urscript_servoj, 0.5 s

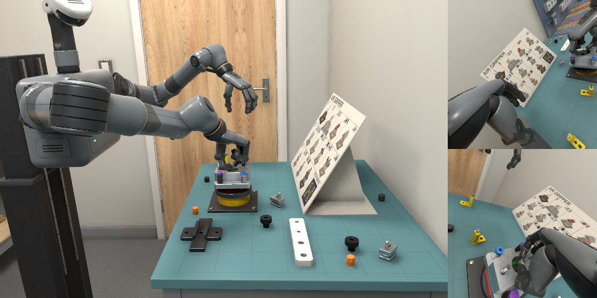R joints 80 70 -88 131 50 -43 58, 514 -32 108, 4 6 -100, 77 64 7, 5, tips 17 29 107, 25 57 109, 6 45 63, -14 43 56. L joints 17 71 5 128 78 -82 17, 515 291 221, 0 0 -100, -91 43 0, 60, tips 17 -8 124, 27 -84 125, 6 -85 125, -16 -85 121. Torso joints 628. Base. Camera 595 -1046 467, -10 95 -28, 99 9 -6
servoj([1.3889, 1.2257, -1.5395, 2.2864, 0.8688, -0.7461, 1.0041]) # right
rq_move(242) # right
set_thumb([0.017, 0.029, 0.107]) # right
set_index([0.025, 0.057, 0.109]) # right
set_middle([0.006, 0.045, 0.063]) # right
set_ring([-0.014, 0.043, 0.056]) # right
servoj([0.2908, 1.2476, 0.0939, 2.2266, 1.3592, -1.4337, 0.2963]) # left
rq_move(97) # left
set_thumb([0.017, -0.008, 0.124]) # left
set_index([0.027, -0.084, 0.125]) # left
set_middle([0.006, -0.085, 0.125]) # left
set_ring([-0.016, -0.085, 0.121]) # left
set_torso([0.628])
set_base([0.000, 0.000, 0.0000])

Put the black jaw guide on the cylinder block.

rq_move(234) # right
set_index([0.026, 0.064, 0.108]) # right
set_middle([0.006, 0.043, 0.075]) # right
set_ring([-0.013, 0.041, 0.065]) # right
rq_move(98) # left
set_thumb([0.017, -0.009, 0.124]) # left
set_index([0.027, -0.085, 0.125]) # left
set_base([0.000, 0.000, -0.0002])
